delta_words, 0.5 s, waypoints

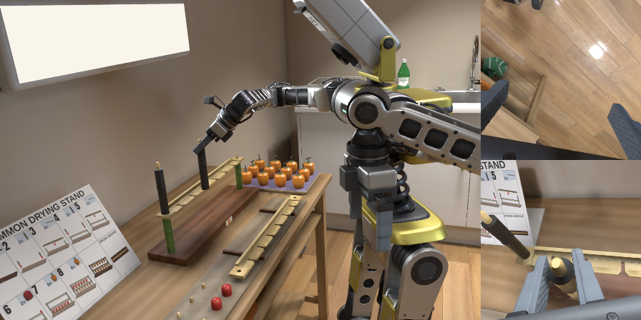R -167 372 1286, -75 65 9, 11 0 99, 25. L 189 358 658, 0 100 0, 10 0 -99, 110. Base. Camera 1489, -3 31 95, 100 9 0

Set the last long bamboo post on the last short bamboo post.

R right 52 up 9 away 176 cw 19 close 25 L right 0 B500500500
